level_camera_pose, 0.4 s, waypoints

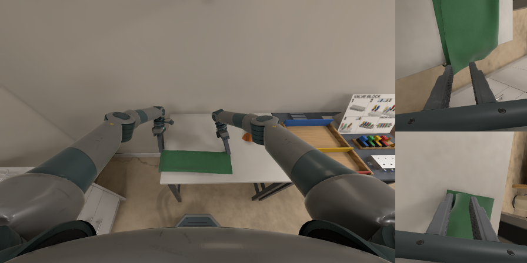R 208 793 441, 29 80 -52, 1 -55 -84, 32. L -247 794 459, 0 84 -55, 0 -55 -84, 32. Base. Head 0 52. Camera 824, 0 79 61, 100 0 0
R552698360529580448501445416032 L438698365500584445500445416032 B500500500 E500500

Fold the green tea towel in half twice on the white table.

R551689365525586455504453412032 L439690370503589454502454411032
